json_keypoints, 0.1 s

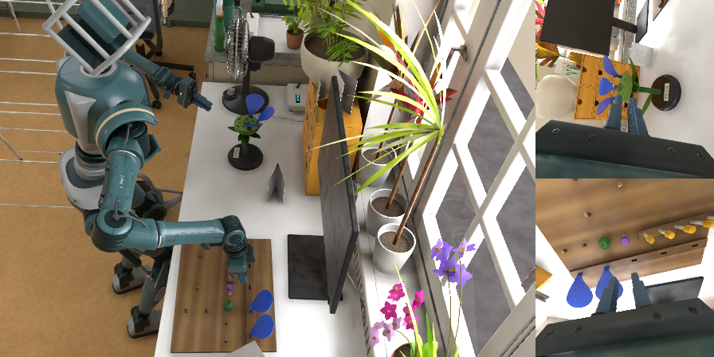R 238 -572 869, 16 -7 -99, 43 90 1, 24. L 401 109 946, 54 -80 -24, -14 20 -97, 11. Base. Camera -127 -1315 2111, 35 61 -71, 89 -44 6
{"right": {"points": [219.4, -564.0, 986.9, 228.9, -592.1, 868.6, 247.7, -552.3, 868.8]}, "left": {"points": [335.8, 205.5, 974.9, 399.0, 112.2, 930.8, 403.3, 106.0, 961.0]}, "base": [0.0, 0.0, 0.000]}

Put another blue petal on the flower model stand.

{"right": {"points": [206.5, -598.8, 967.8, 216.9, -627.6, 849.7, 235.0, -587.5, 849.7]}, "left": {"points": [336.1, 205.7, 974.6, 399.3, 112.4, 930.4, 403.6, 106.3, 960.6]}, "base": [0.1, 0.0, 0.000]}
